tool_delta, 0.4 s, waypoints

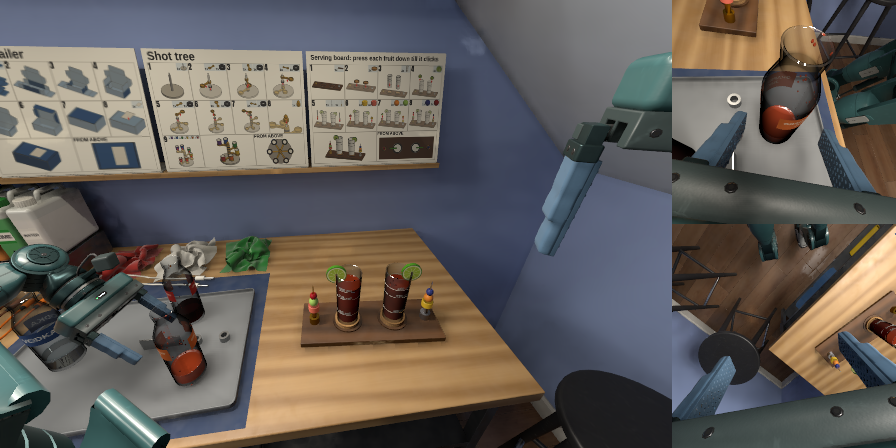R 225 104 143, 0 100 0, -90 0 44, 110. L -337 398 303, 74 67 -10, -13 0 -99, 77. Base. Head 26 29. Camera 510, 0 48 88, 100 0 0

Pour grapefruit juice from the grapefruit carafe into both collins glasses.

R500500500 L541528425500500500512 B500500500
